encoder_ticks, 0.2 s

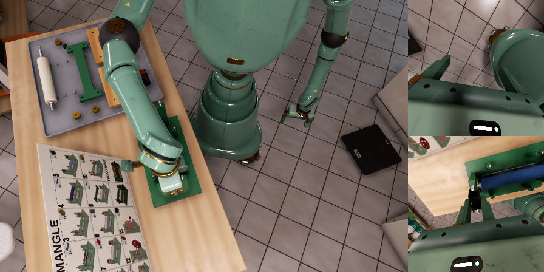R joints 94 11 -96 49 126 -103 132, 603 -124 1038, -1 -1 -100, -88 -47 1, 22. L joints -19 21 -19 56 30 -33 14, 75 344 521, 1 0 -100, 0 -100 0, 110. Torso joints 397. Base. Camera 793 -5 1765, -41 -7 -91, -17 99 1
3116,2175,953,2603,3485,871,3549,22,1836,2283,1837,2682,2393,1676,2211,110,397,0,0,2048

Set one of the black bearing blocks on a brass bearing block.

3099,2175,951,2602,3466,891,3540,15,1836,2283,1838,2683,2392,1675,2212,110,397,0,0,2048
